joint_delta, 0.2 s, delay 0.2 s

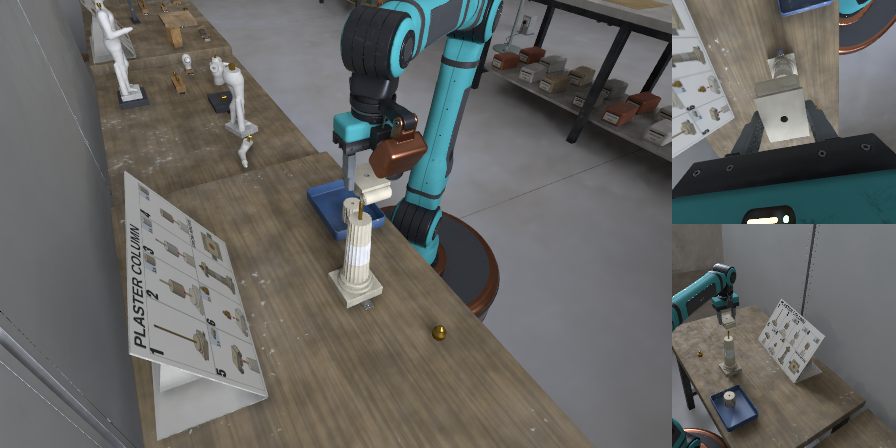R joints -14 -16 103 0 93 -57, 474 101 316, 0 0 -100, -95 33 0, 56. Camera 913 439 717, -54 -50 -68, -69 72 2

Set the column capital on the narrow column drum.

R508493521498487491496
